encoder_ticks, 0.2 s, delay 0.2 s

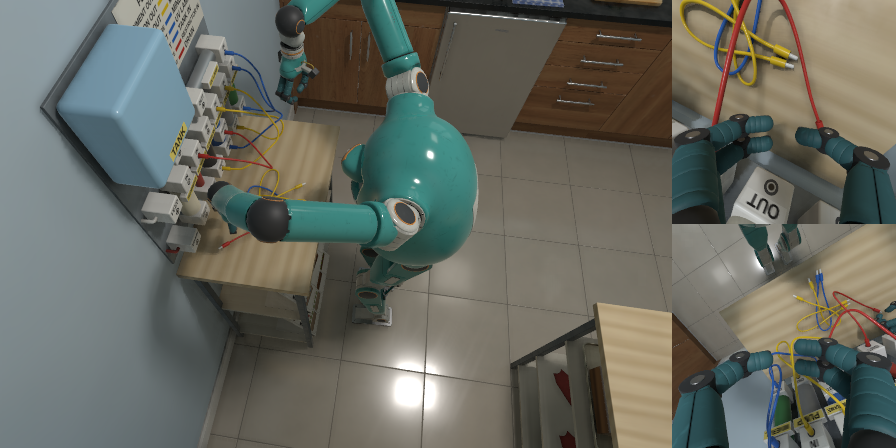R joints 150 72 -105 111 135 -86 -4, 351 -151 1202, 1 5 -100, 42 91 5, 20, tips 0 -19 130, 12 18 131, -12 18 131. L joints 130 53 -135 100 -45 33 145, 513 140 955, 15 -26 -95, -28 91 -29, 21, tips 0 20 129, 12 -18 130, -12 -18 130. Torso joints 473. Base. Camera 94 749 2109, 7 -48 -88, -99 -15 0
3752,2862,853,3313,3580,1066,2007,20,0,-19,130,12,18,131,-12,18,131,3533,2652,513,3183,1532,2428,3698,21,0,20,129,12,-18,130,-12,-18,130,473,0,0,2048

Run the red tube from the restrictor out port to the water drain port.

3752,2863,853,3313,3580,1066,2007,20,0,-20,130,12,18,131,-12,18,131,3532,2577,445,3150,1545,2435,3813,21,0,19,129,12,-18,131,-12,-18,131,473,0,0,2048
